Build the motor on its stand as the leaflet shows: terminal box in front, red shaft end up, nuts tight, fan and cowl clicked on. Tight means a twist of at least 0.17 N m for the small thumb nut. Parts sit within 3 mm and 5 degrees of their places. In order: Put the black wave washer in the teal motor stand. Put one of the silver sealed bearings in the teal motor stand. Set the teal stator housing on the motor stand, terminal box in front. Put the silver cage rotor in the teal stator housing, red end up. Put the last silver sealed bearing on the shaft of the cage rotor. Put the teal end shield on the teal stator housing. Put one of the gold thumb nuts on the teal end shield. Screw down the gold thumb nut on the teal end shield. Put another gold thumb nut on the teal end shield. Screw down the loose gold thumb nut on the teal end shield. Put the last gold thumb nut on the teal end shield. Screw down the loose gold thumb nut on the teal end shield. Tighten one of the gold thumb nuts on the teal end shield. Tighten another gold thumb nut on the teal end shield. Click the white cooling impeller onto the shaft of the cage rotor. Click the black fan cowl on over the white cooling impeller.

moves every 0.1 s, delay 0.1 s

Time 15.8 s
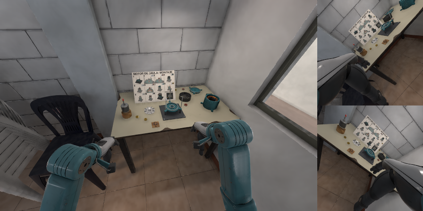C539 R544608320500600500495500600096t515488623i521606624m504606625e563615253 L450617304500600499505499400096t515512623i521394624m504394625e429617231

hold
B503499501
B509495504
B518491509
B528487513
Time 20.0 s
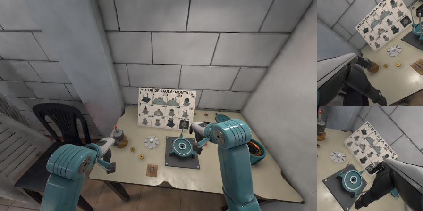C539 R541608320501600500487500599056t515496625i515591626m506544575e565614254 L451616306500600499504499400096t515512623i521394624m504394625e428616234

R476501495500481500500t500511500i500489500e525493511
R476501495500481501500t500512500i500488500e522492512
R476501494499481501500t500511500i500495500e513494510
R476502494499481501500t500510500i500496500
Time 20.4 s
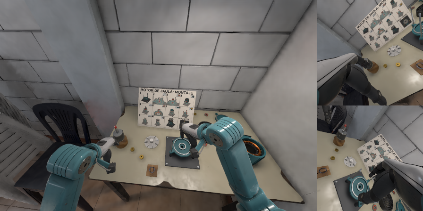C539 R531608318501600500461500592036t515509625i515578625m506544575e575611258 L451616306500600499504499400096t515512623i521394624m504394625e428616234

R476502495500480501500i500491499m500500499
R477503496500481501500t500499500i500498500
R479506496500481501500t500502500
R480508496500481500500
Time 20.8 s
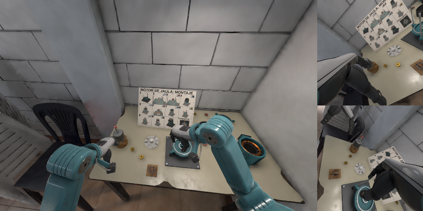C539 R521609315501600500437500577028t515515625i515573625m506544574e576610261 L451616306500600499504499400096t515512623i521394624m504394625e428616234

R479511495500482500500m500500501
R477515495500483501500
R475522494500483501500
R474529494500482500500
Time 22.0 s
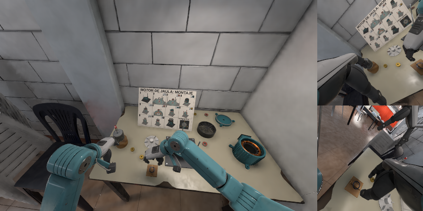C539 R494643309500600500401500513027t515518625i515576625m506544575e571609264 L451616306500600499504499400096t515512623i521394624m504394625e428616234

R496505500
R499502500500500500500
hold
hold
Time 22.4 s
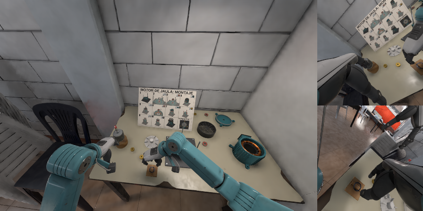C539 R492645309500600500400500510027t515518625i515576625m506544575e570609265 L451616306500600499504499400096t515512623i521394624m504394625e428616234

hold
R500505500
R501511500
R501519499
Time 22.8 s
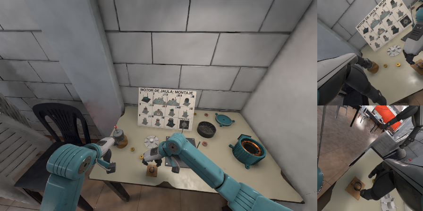C539 R492647309500600500401500510027t515518625i515576625m506544575e570609264 L451616306500600499504499400096t515512623i521394624m504394625e428616234

R502525499
R501525499
R500521499
R500514500
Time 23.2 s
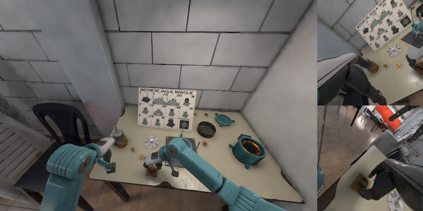C539 R493656309500600500400500510027t515518625i515576625m506544575e570610262 L451616306500600499504499400096t515512623i521394624m504394625e428616234

R500509500
hold
hold
R500500500
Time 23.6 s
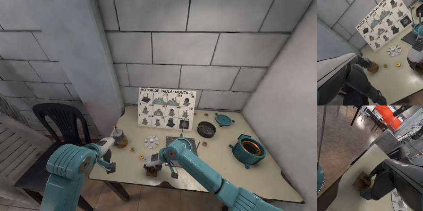C539 R493660309500600500401500510027t515518625i515576625m506544575e570611261 L451616306500600499504499400096t515512623i521394624m504394625e428616234

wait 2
Rt500505500i500495500
hold
Rt500505500i500495500
Rt500505500i500495500
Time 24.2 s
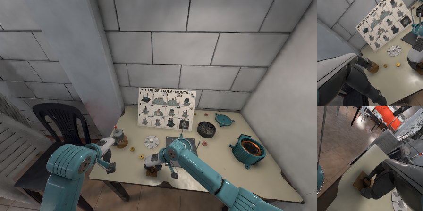C539 R493660309500600500401500510021t515522625i515572625m506544575e570611261 L451616306500600499504499400096t515512623i521394624m504394625e428616234

Rt500505500i500495500
Rt500505500i500495500
Rt500503500i500497500
Rt500504499i500496499m500500499
Rm500500497
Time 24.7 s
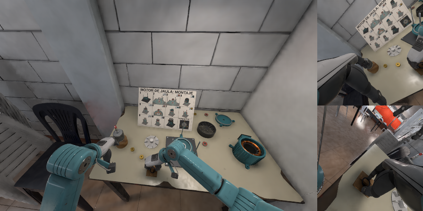C539 R493660309500600500401500510015t516526625i515568626m506544575e570611261 L451616306500600499504499400096t515512623i521394624m504394625e428616234

Rt500506499i500494499
Rt500506499m500500497
Rm500500497
Rt500505499i501495499m500500497
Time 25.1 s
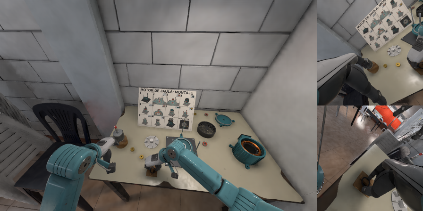C539 R493660309500600500401500510012t515528625i515566625m506544572e570611261 L451616306500600499504499400096t515512623i521394624m504394625e428616234

Rt500503499i501496499m500500497
Rt500503499
Ri500496499m500500498
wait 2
R500500500
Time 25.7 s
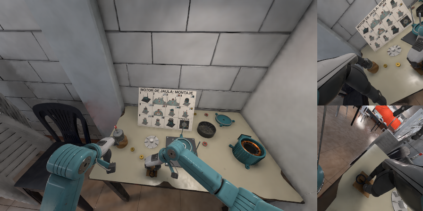C539 R493660309500600500401500510003t516534623i515562625m506544567e570611261 L451616306500600499504499400096t515512623i521394624m504394625e428616234

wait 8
R500500499
R499499499
hold
Rt500501500
hold
hold
hold
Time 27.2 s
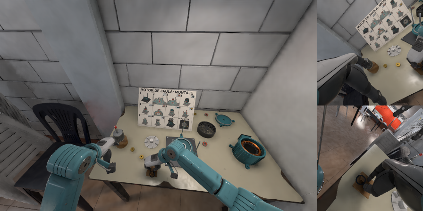C539 R492659308500600500401500510002t516535623i516561625m506544567e569611261 L451616306500600499504499400096t515512623i521394624m504394625e428616234

hold
Ri501497499
hold
hold
Ri500498500
hold
hold
Rt500501500
Ri500497499
hold
hold
R500501500
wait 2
Ri500498500
R501499500t500496501i500502501m500500501
Rt499488501i499510501m500500505
Rt499483501i499515500m500500504
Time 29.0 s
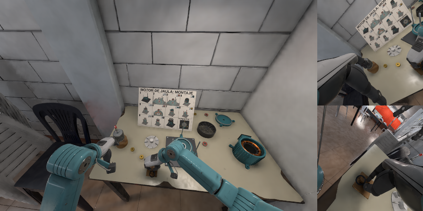C539 R492659308500600500401500510001t516535623i516560625m506544567e569611261 L451616306500600499504499400096t515512623i521394624m504394625e428616234

Rt499486501i499513500
R499499500t500492500m500500502
R499495500i500503500m500500502
R500492498m500500503
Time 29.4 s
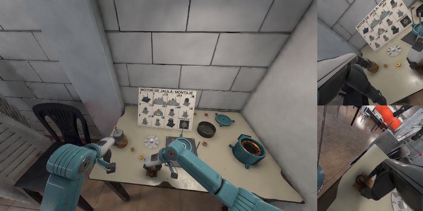C539 R492659308500600500401500510025t515519624i515575625m506543571e569611261 L451616306500600499504499400096t515512623i521394624m504394625e428616234

R500491493
R499492488
R499495488
R499497491
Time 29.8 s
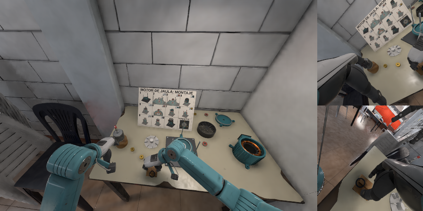C539 R493655304500600500400500510026t515518624i515576625m506543574e572610259 L452615304500600499504499400096t515512623i521394624m504394625e430615231

hold
R500500498500499500500
hold
R500500500
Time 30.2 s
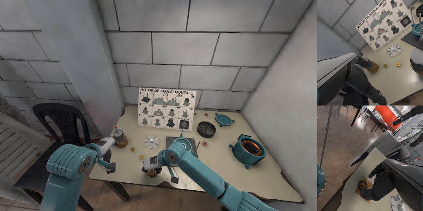C539 R492655303500600500400500510026t515518624i515576625m506543574e571612259 L451616306500600499504499400096t515512623i521394624m504394625e428616234

hold
Rt500499501i500501501
Rt500492502i500509502
Rt500482501i500519501
Rt500475499i500523498
Rt501478497i501520496
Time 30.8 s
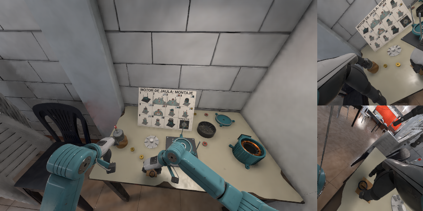C539 R492655303500600500400500509040t515510626i515586627m506543574e571612259 L451616306500600499504499400096t515512623i521394624m504394625e428616234

Ri501511497
hold
hold
hold
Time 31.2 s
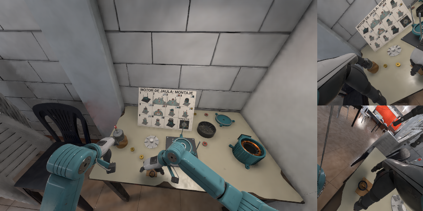C539 R492655303500600500400500509071t516489623i516605624m506543574e571612259 L451616306500600499504499400096t515512623i521394624m504394625e428616234

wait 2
Rt500502501i500499501
Rt499512502i499487502
Rt500515501i500482498
Rt500513498i500486496
Rt500509494i500490489
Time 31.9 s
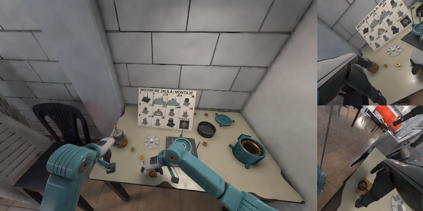C539 R492655303500600500400500509055t515498625i515592625m506543574e571612259 L451616306500600499504499400096t515512623i521394624m504394625e428616234

Rt500510488i501489485
Rt500511485i501489488
Rt500510488i500497494
Rt500504493i500498498
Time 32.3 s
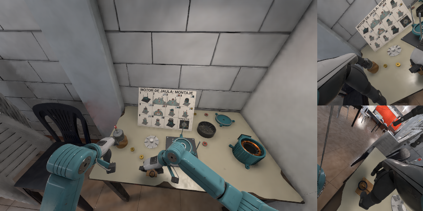C539 R492655303500600500400500509032t516513613i516577609m506543574e571612259 L451616306500600499504499400096t515512623i521394624m504394625e428616234

Rt500502497
Rt500502499
Rt500504499i500497499m500500498
Rt500501500i500499500m500500501
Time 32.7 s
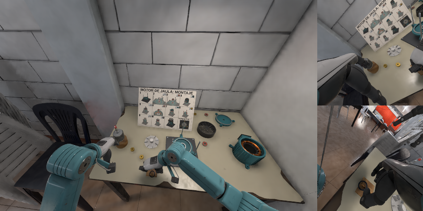C539 R492655303500600500400500509026t516518606i516575607m506543574e571612259 L451616306500600499504499400096t515512623i521394624m504394625e428616234

R500502500t500502500i500497500m500500498
R500504500t501499501i500501501m500500501
R500506500
R500507500
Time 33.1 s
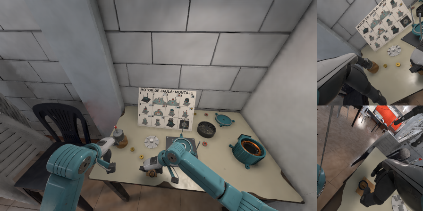C539 R492656303500600500400500509023t516520607i517573608m506543573e571612259 L451616306500600499504499400096t515512623i521394624m504394625e428616234

R500507500
R500506500
R500504500
hold
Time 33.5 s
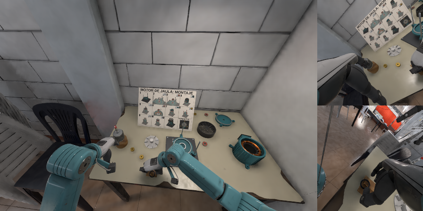C539 R492659303500600500400500509025t517519607i517574608m506543574e571612259 L451616306500600499504499400096t515512623i521394624m504394625e428616234

hold
R500501500
R501504501
R502507501
R501508501
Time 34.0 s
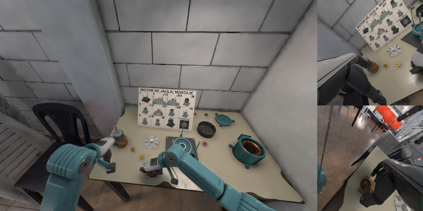C539 R492660303500600500400500509025t517519607i517574608m506543574e571612258 L451616306500600499504499400096t515512623i521394624m504394625e428616234

R501509501
R500508501
R500505500
R500502500
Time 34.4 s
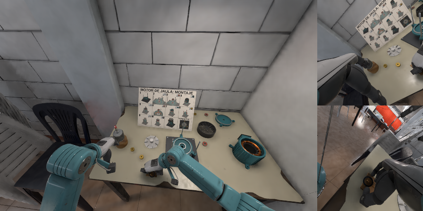C539 R492663304500600500400500509025t517519607i517574608m506543574e570612258 L451616306500600499504499400096t515512623i521394624m504394625e428616234

R500501500
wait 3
R500500500
R500501500
hold
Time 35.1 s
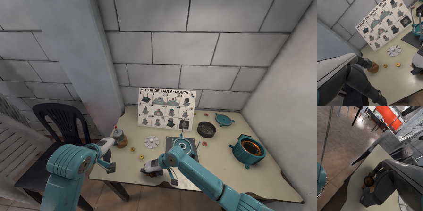C539 R492664304500600500400500509025t517519607i517574608m506543574e570612258 L451616306500600499504499400096t515512623i521394624m504394625e428616234

R500501500
R500501500
R500502500
R500502500
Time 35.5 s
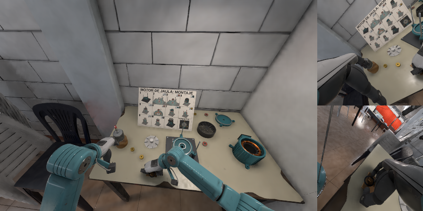C539 R492664304500600500400500509025t517519607i517574608m506543574e570612258 L451616306500600499504499400096t515512623i521394624m504394625e428616234

hold
R500502500
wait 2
R500501499
R500500498t499500499
Ri499501500
R501501499
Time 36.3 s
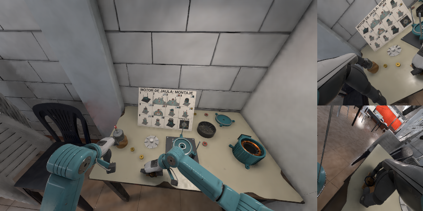C539 R492665304500600500400500509025t517519607i517574607m506543574e570612258 L451616306500600499504499400096t515512623i521394624m504394625e428616234

Rt501500500
hold
hold
Rt500504500i500496500
hold
